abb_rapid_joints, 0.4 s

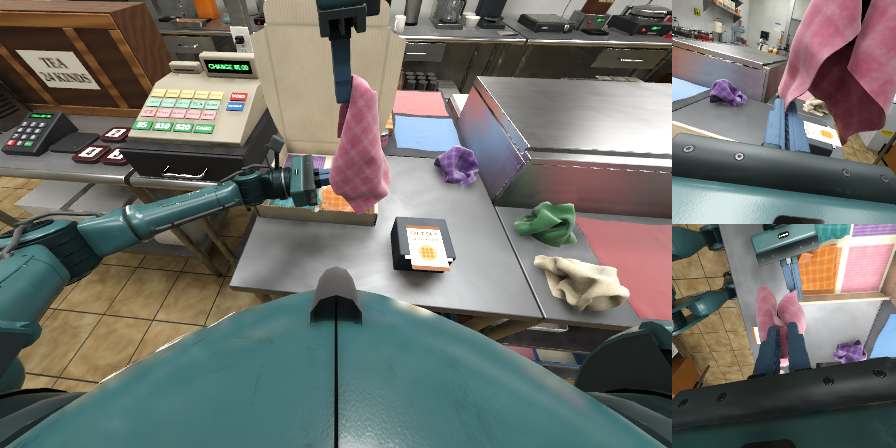R joints 132 6 -110 73 -50 95 -34, 450 -9 362, 1 -9 -100, 100 8 0, 10. L joints 58 39 -78 93 -3 32 -113, 479 -27 188, 11 -99 9, -99 -11 0, 2. Torso joints 435. Base. Head 0 52. Camera 104 0 496, 62 0 -79, 0 -100 0
T_ROB_R: MoveAbsJ [131.7,6.3,-109.6,73.4,-49.7,94.8,-34.4], vmax, fine, tool0;
T_ROB_R: g_MoveTo 10.2;
T_ROB_L: MoveAbsJ [57.6,38.6,-78.2,93.4,-3.5,32.4,-112.8], vmax, fine, tool0;
T_ROB_L: g_MoveTo 1.9;
Set_torso [434.9];
Set_base [0.0,0.0,0.0];
Set_head [0.0,52.0];

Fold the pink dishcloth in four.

T_ROB_R: MoveAbsJ [129.8,14.4,-108.5,81.5,-49.7,86.9,-32.3], vmax, fine, tool0;
T_ROB_R: g_MoveTo 0.0;
T_ROB_L: MoveAbsJ [78.9,43.9,-93.9,99.6,-11.6,27.9,-93.9], vmax, fine, tool0;
T_ROB_L: g_MoveTo 0.0;
Set_base [-0.2,0.0,0.0];
Set_head [-0.1,51.9];
